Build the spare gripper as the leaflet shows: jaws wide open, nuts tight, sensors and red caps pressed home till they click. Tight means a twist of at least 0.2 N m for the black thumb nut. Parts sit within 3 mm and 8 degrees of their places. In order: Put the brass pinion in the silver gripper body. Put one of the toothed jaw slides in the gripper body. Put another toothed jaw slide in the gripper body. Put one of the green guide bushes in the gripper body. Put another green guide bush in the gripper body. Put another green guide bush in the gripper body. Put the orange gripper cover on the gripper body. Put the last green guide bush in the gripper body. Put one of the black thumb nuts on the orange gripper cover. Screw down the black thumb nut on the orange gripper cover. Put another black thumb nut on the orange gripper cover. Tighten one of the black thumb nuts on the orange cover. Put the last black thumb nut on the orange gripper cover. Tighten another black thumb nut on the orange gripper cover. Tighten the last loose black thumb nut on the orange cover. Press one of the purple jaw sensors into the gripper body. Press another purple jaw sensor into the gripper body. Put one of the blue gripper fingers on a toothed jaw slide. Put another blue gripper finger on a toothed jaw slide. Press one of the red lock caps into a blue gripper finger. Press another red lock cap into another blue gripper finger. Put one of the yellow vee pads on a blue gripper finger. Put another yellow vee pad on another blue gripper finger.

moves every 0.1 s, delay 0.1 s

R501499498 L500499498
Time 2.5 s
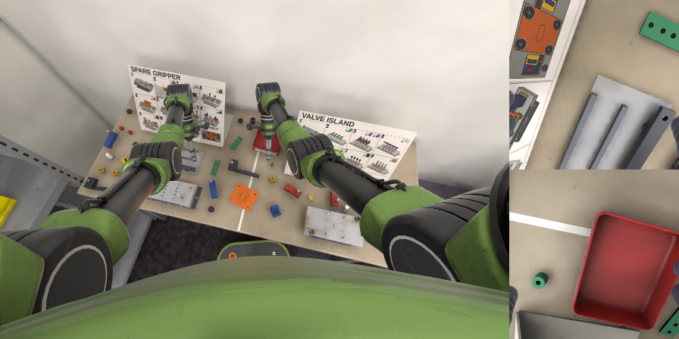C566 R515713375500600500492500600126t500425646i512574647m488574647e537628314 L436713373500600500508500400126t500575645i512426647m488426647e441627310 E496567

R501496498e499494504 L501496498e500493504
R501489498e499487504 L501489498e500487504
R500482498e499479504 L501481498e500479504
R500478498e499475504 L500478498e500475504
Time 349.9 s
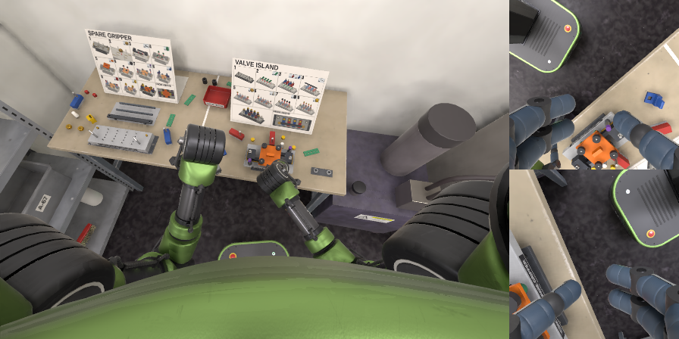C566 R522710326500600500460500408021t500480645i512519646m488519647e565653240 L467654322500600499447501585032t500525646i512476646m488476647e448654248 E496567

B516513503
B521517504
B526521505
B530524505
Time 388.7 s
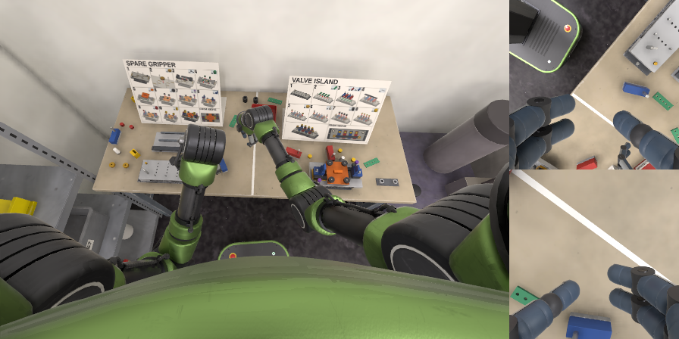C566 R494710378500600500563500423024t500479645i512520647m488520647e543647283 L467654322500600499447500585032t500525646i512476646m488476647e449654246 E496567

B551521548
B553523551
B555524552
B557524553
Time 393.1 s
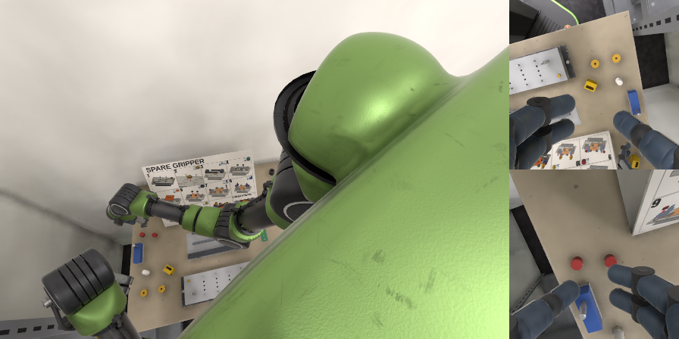C559 R389712318500600500600500500024t500479645i512520647m488520647e490649296 L415656261501600500401501513032t500525646i512476646m488476647e459656199 E445559

hold
hold
R487506491500498500500t500498500i500502500m500502499
R475514484500496500500t500496500i500504500m500504499
R475530484m500504500
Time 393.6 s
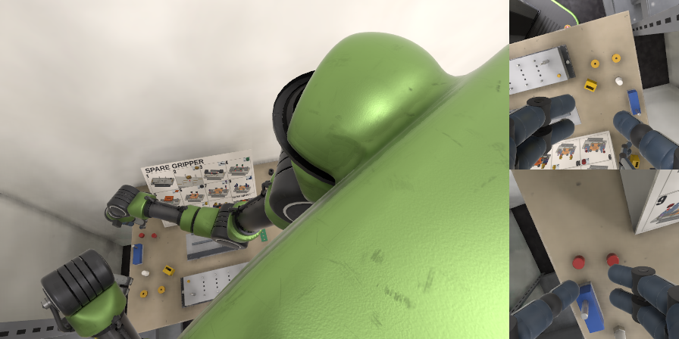C559 R386713316500600500600500501025t500478645i512521647m488520647e488649296 L414656261500600500401501513032t500525646i512476646m488476647e459656199 E445559

R485541490
R495534496500499501500
hold
R502504500
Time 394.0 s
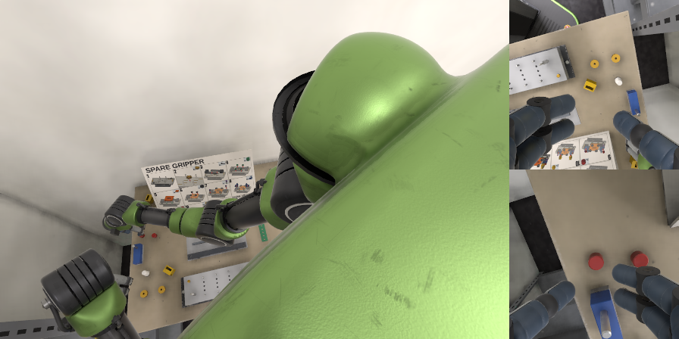C559 R381725313501600500600499504031t500475645i512524647m488524647e480644296 L415656261501600500401501513032t500525646i512476646m488476647e460656199 E445559

hold
hold
R501510500
R501521500
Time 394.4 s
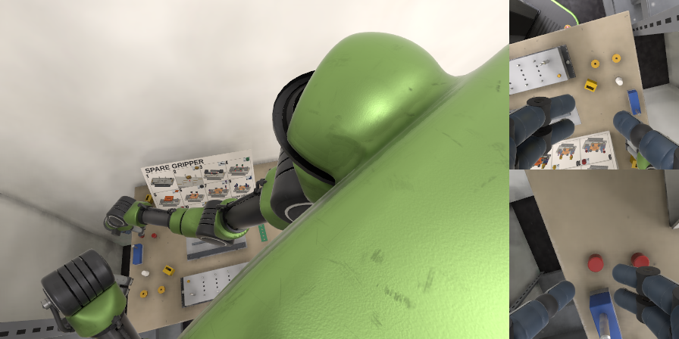C559 R381726313500600500600500504031t500475645i512524647m488524647e479644296 L415656261501600500401501513032t500525646i512476646m488476647e459656199 E445559

R501530500
R501531501
R501525500
R501516500
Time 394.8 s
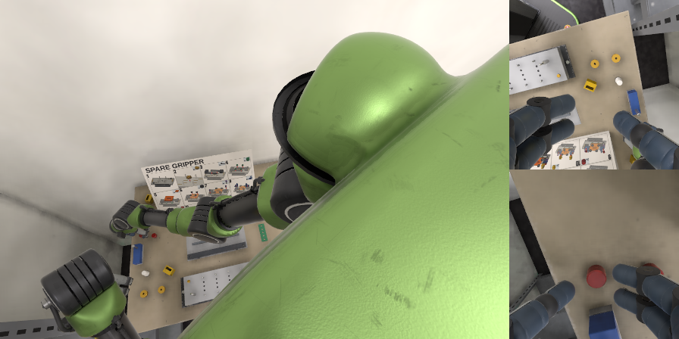C559 R381736313500600500600500504031t500475645i512524647m488524647e475641297 L415656261501600500401501513032t500525646i512476646m488476647e460656199 E445559

R501508499
R502504499
hold
hold
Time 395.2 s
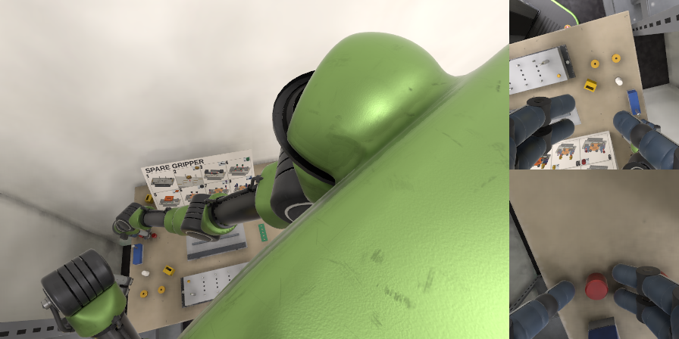C559 R381739313500600500600500504031t500475645i512524647m488524647e471639298 L415656261501600500401501513032t500525646i512476646m488476647e460656199 E445559

R501499500
Rt500503501i500496500m500495500
Rt500504501i500495500
Rt500504500i500495500m500494500
Rt500506500i500495500m500494500
Rt500506500i500495500m500495500
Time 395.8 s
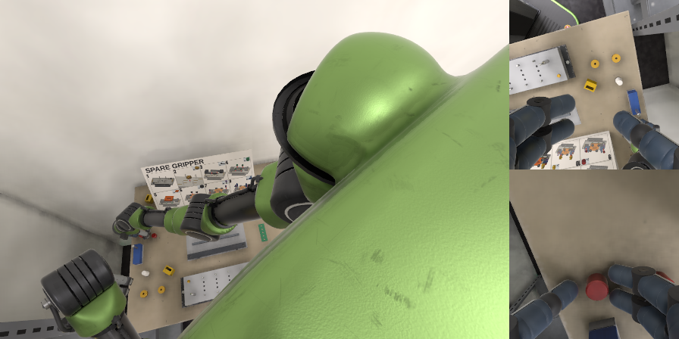C559 R381739313500600500600500504023t500479646i512519647m488519647e471639298 L415656261501600500401501513032t500525646i512476646m488476647e460656199 E445559

Rt500505500i500495500m500494500
Rt500506500i500495500m500494500
Rt500506500i500495500m500494500
Rt500501500i500495500m500499500
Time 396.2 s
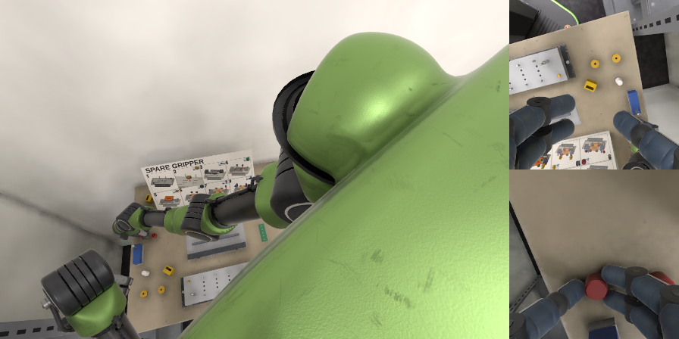C559 R381739313500600500600500504013t500484646i512514647m488513647e471639298 L415656261501600500401501513032t500525646i512476646m488476647e460656199 E445559

Rt500504498i500497499m500496498
Rt500509496i500494497m500492497
Rt500514494i500491496m500489496
Rt500514494i500491496m500489496
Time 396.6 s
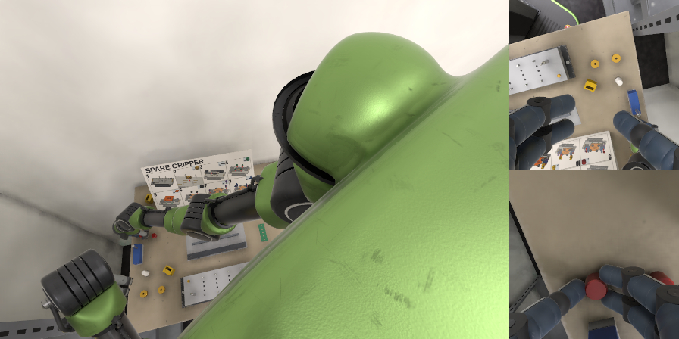C559 R381739313500600500600500504010t500485646i512513647m488512647e471639298 L415656261501600500401501513032t500525646i512476646m488476647e460656199 E445559

Ri500490496
R501497500 L501500500501498501500
R501484500m500489495 L500506505506485503500
R501468500 L498512511511471506500
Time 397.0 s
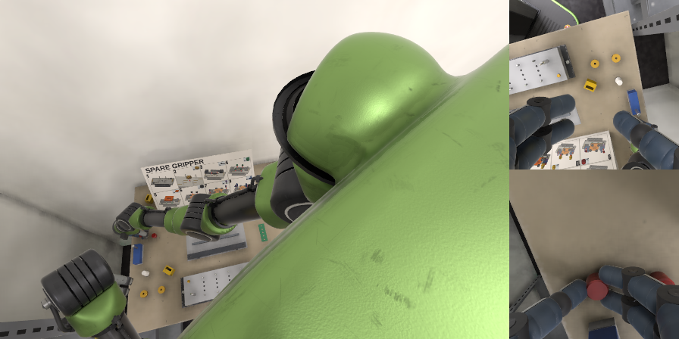C559 R381739313500600500600500504008t500487645i512513647m488512647e471639298 L415656261500600500401500512032t500525646i512476646m488476647e460656199 E445559

R503448500 L497516514518463507500
R506434502500501500500 L496516515523462508500
R517430509 L496516513528464508500
R531435517500502500500 L497515512532466508500
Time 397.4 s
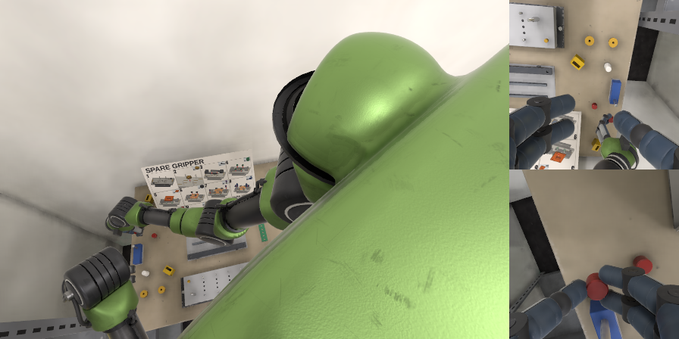C559 R381724313499600500600501504008t500487645i512513647m488511647e481645296 L413661266490598517404495474032t500525646i512476646m488476647e462656195 E445559

R546450527 L497516512534468506500
R557464533500502499500 L497516513535469503500
R564476538 L496517515532467496500
R566483539 L495518517529466488500
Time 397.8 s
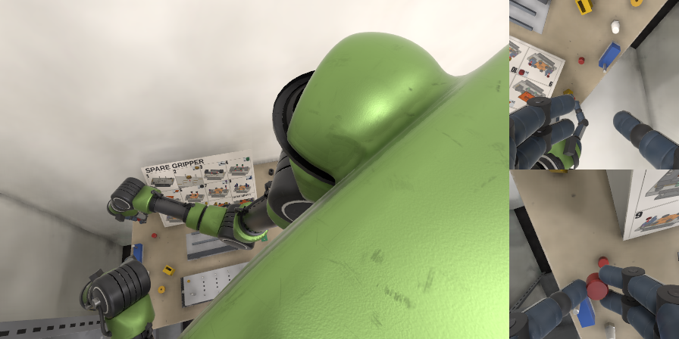C559 R394705322499600500600501502008t500487645i512513647m488511647e495651296 L411667271470584545422506438032t500525646i512476646m488476647e465655183 E445559

R561487537500501499500 L493518519526465482500
R552490531 L492519519524465478500
R534494520 L492519519522466475500
R517497509 L493519518521466473500
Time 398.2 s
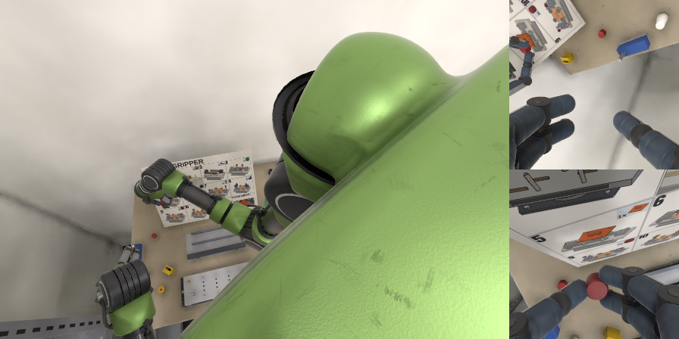C559 R415699334499600500600501500008t500487645i512513647m488511646e509655294 L408673278463573557457541419032t500525646i512476646m488476647e465655184 E445559

L493519518520467472500
L493519518519467472500
L492519519518467471500
L493519519517467471500
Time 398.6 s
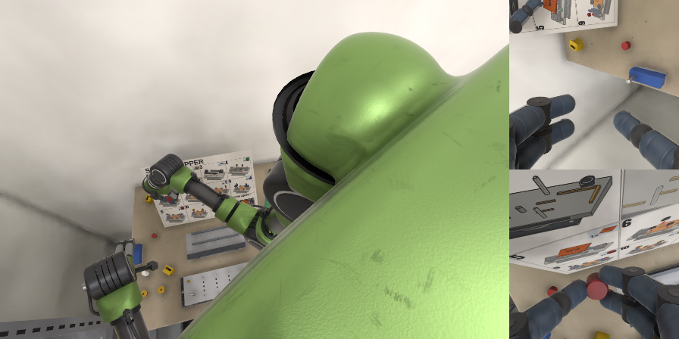C559 R419699337500600500600500500008t500487645i512513647m488511646e511655294 L406680285462571560508567426032t500525646i512476646m488476647e463656192 E445559

L493519520516467470500
L493519520515467470500
L493519519513466469500
L493519519511466469500
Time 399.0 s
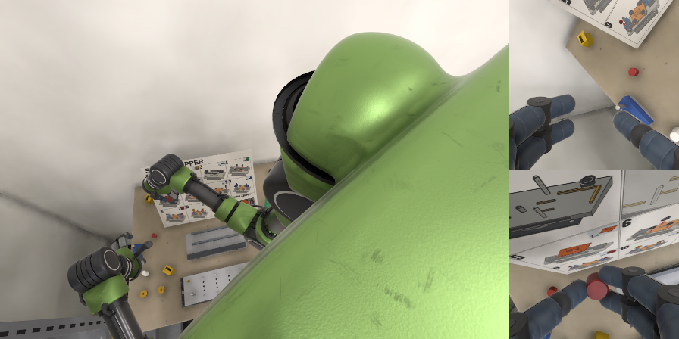C559 R419699337500600500600500500008t500487645i512513647m488511646e511655294 L403687292463572559558567454032t500525646i512476646m488476647e460656198 E445559

L493518519507465469500
L493517519503465469500
L493516519499465469500
L493516518494465470500
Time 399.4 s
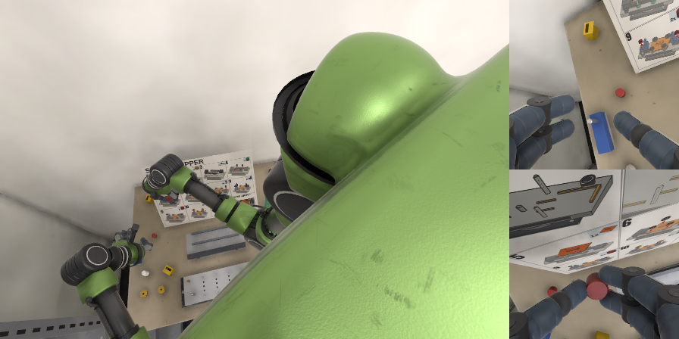C559 R419699337500600500600500500008t500487645i512513647m488511646e511655294 L400694299468580551591541492032t500525646i512476646m488476647e454656204 E445559

L493516517490464471500
L494517517487464473500
L495517516486463476500
L495518515485461478500
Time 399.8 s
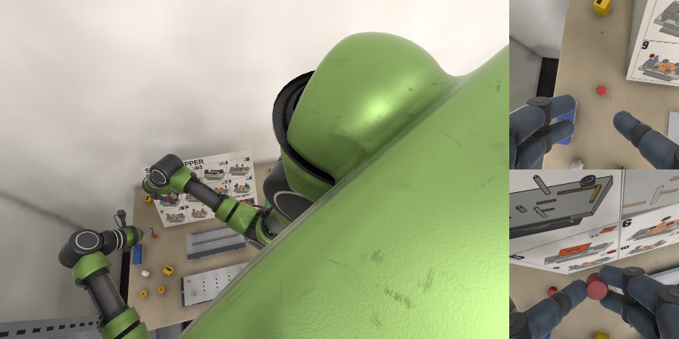C559 R419699337500600500600500500008t500487645i512513647m488511646e511655294 L398701305481593531595509531032t500525646i512476646m488476647e446653215 E445559

L495520514485459482500
Rt500512495i500489495m500490496 L496522512486458485500
L497524511490456489500
L497525509493454493500
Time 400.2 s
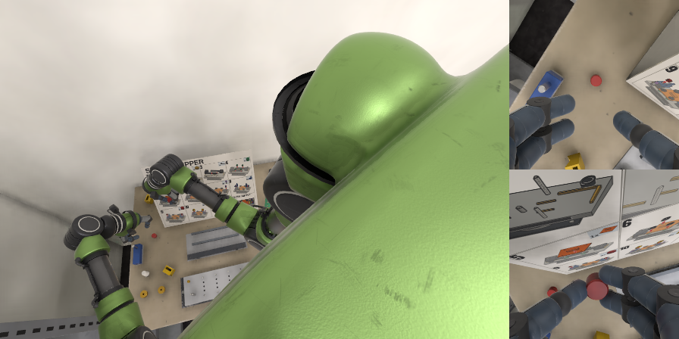C559 R419699337500600500600500500008t500487645i512513647m488511646e511655294 L396708310495600507569498572032t500525646i512476646m488476647e439649224 E445559

L498526507497453497500
L499528505499454500500
L500530502501458501500
L500528501501465501500
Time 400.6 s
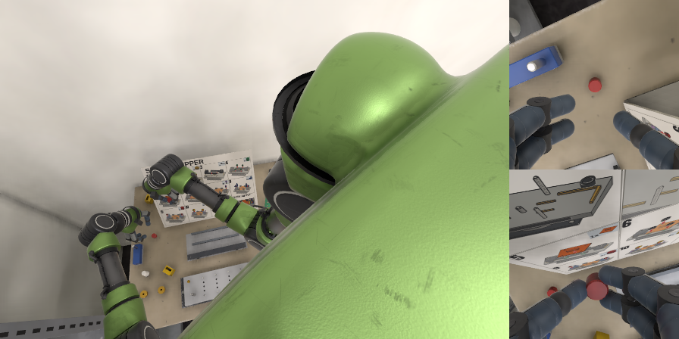C559 R419699337500600500600500500008t500487645i512512646m488511646e511655294 L395718313501600499520501598032t500525646i512476646m488476647e440649226 E445559

L500520500501477501500
hold
hold
hold
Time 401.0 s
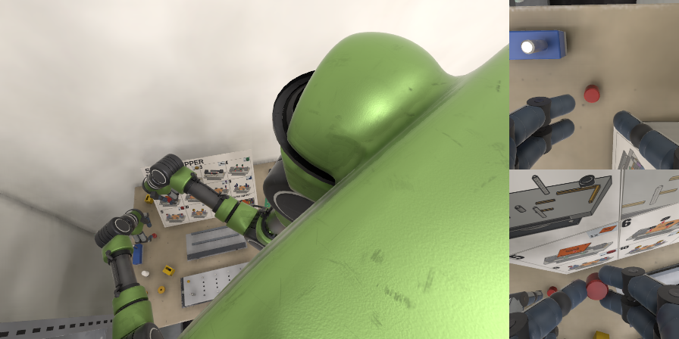C559 R419699337500600500600500500008t500487645i512512646m488511646e511655294 L394725314501600500488500599032t500525646i512476646m488476647e442649225 E445559

hold
hold
L501499499
hold
L500499498
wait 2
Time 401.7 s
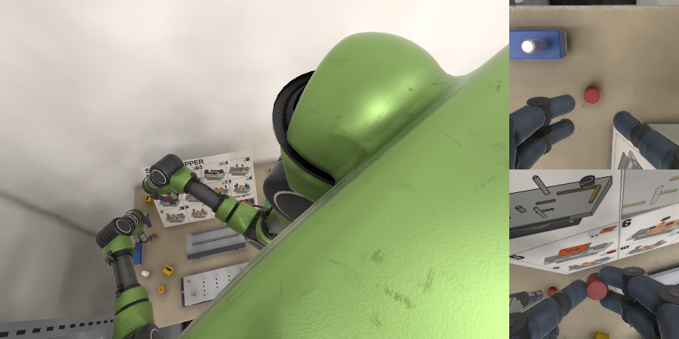C559 R419699337500600500600500500008t500487645i512512646m488511646e511655294 L395725313500600500488500599032t500525646i512476646m488476647e442650225 E445559

hold
L502509499
L502519499500499501500
L502529499
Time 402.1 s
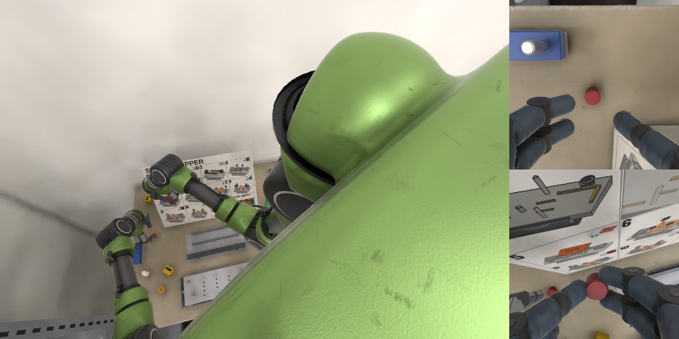C559 R419699337500600500600500500008t500487645i512512646m488511646e511655294 L395727313500600500488500599032t500525646i512476646m488476647e442650225 E445559

L501531499
L501526499500500500500
L501517499
L501509499
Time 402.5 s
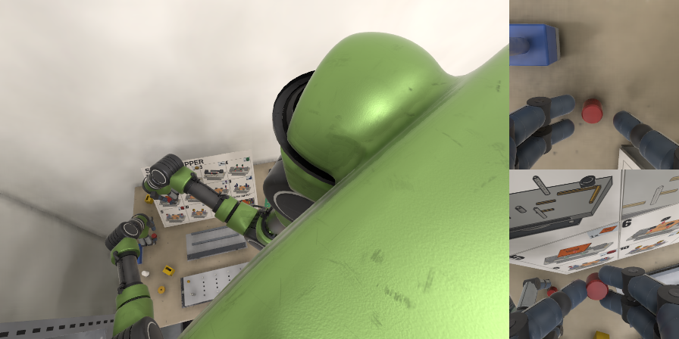C559 R419699337500600500600500500008t500487645i512512646m488511646e511655294 L395738313500600500487500599032t500525646i512476646m488476647e440648229 E445559

L501504499
R501499498
hold
hold
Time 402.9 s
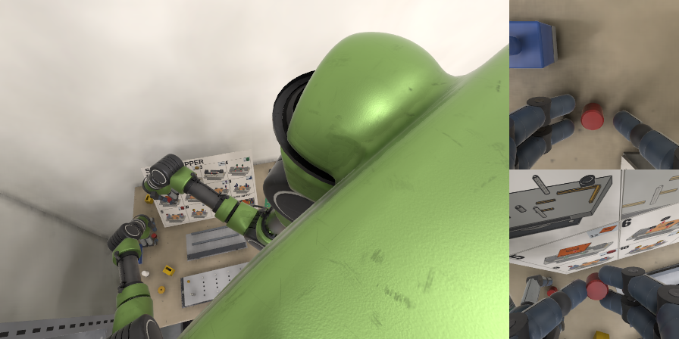C559 R419699337500600500600500500008t500487645i512512646m488511646e511655294 L395739313500600500487500599032t500525646i512476646m488476647e440647229 E445559

Lt500495500i500504500m500505500
hold
Lt500495500i500504500m500505500
Lt500495500i500504500m500505500
Lt500495500i500504500m500505500
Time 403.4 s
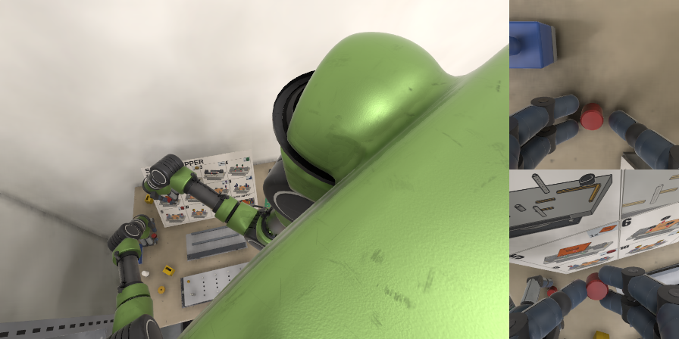C559 R419699337500600500600500500008t500487645i512512646m488511646e511655294 L395739313500600500487500599023t500521646i512479646m488481647e440647229 E445559

Lt500495500i500504500m500505500
Lt500495500i500504500m500505500
Lt500495500i500504500m500505500
Lt500497500i500504501m500502500
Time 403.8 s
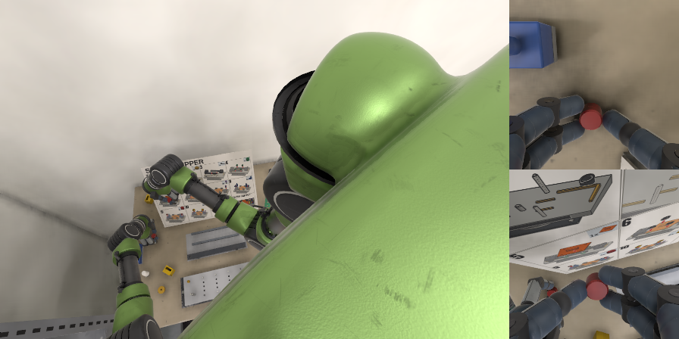C559 R419699337500600500600500500008t500487645i512512646m488511646e511655294 L395739313500600500487500599013t500515646i512484646m488486647e440647229 E445559

Lt500498499i500499500
Lt500494497i500503498m500505498
Lt500489495i500507497m500509496
Lt500487494i500510496m500511495
